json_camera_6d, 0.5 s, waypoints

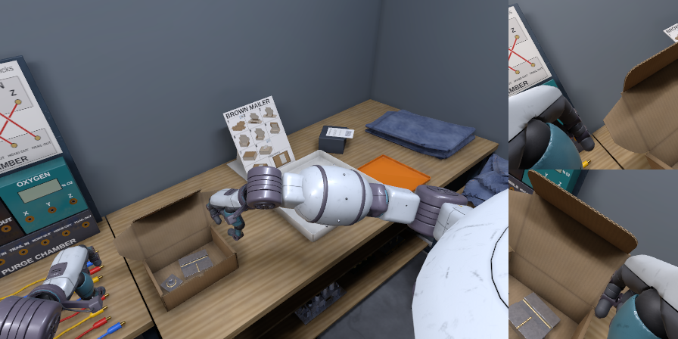R -82 169 933, -5 78 62, -68 -48 55, 20, tips 25 30 133, 25 86 135, 8 55 93. L -376 255 780, 7 47 88, 34 82 -46, 30, tips 21 -23 153, 22 -93 154, 9 -54 93. Base. Camera 808, -9 -81 -57
{"right": {"position": [-0.082, 0.169, 0.933], "rotation": [-0.733, 0.393, -0.556, -0.679, -0.482, 0.554], "gripper": 0.020, "thumb": [0.025, 0.030, 0.133], "index": [0.025, 0.086, 0.135], "middle": [0.008, 0.055, 0.093]}, "left": {"position": [-0.376, 0.255, 0.780], "rotation": [0.940, -0.327, 0.101, 0.335, 0.820, -0.463], "gripper": 0.030, "thumb": [0.021, -0.023, 0.153], "index": [0.022, -0.093, 0.154], "middle": [0.009, -0.054, 0.093]}, "base": [0.000, 0.000, 0.000]}

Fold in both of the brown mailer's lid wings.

{"right": {"position": [-0.081, 0.169, 0.933], "rotation": [-0.733, 0.393, -0.555, -0.678, -0.481, 0.555], "gripper": 0.065, "thumb": [0.026, -0.002, 0.153], "index": [0.022, 0.123, 0.154], "middle": [0.008, 0.055, 0.092]}, "left": {"position": [-0.376, 0.254, 0.780], "rotation": [0.940, -0.327, 0.101, 0.335, 0.820, -0.463], "gripper": 0.030, "thumb": [0.021, -0.022, 0.153], "index": [0.021, -0.093, 0.154], "middle": [0.009, -0.054, 0.093]}, "base": [0.000, 0.000, 0.000]}
